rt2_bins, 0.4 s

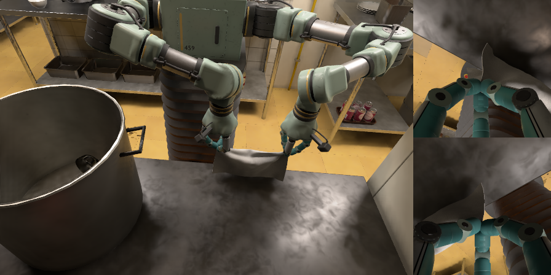R 425 86 141, -8 1 -100, -88 -48 7, 0, tips 0 -10 143, 5 3 141, -5 3 141. L 424 296 144, -8 0 -100, 87 -48 -7, 0, tips 0 6 147, 7 -5 148, -7 -6 147. Camera 960 82 693, -72 -4 -70, -9 100 3

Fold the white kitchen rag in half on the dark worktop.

0 82 128 124 128 159 128 218 128 128 128 128 128 128 128 128 128 81 129 124 128 159 128 170 128 128 128 128 128 128 128 128 128
